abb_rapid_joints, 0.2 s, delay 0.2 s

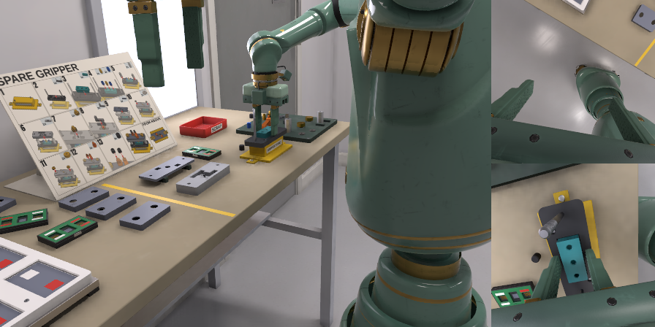R joints 100 71 -109 126 -128 89 -44, 384 -311 54, 0 0 -100, -97 26 0, 36. L joints 16 131 11 125 162 -96 62, 338 334 323, 0 0 -100, 0 -100 0, 110. Torso joints 285. Base. Camera 118 826 400, 26 -90 -35, -96 -26 -4
T_ROB_R: MoveAbsJ [99.9,70.7,-109.1,126.3,-127.7,89.0,-44.1], vmax, fine, tool0;
T_ROB_R: g_MoveTo 36.5;
T_ROB_L: MoveAbsJ [15.8,131.0,10.9,125.4,162.2,-95.6,62.1], vmax, fine, tool0;
T_ROB_L: g_MoveTo 110.0;
Set_torso [284.9];
Set_base [0.0,0.0,0.0];

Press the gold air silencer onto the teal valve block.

T_ROB_R: MoveAbsJ [104.6,71.2,-110.4,127.3,-125.6,91.2,-45.3], vmax, fine, tool0;
T_ROB_L: MoveAbsJ [15.6,130.9,10.9,125.5,161.9,-95.5,62.2], vmax, fine, tool0;
Set_torso [286.0];
Set_base [0.0,0.1,0.0];
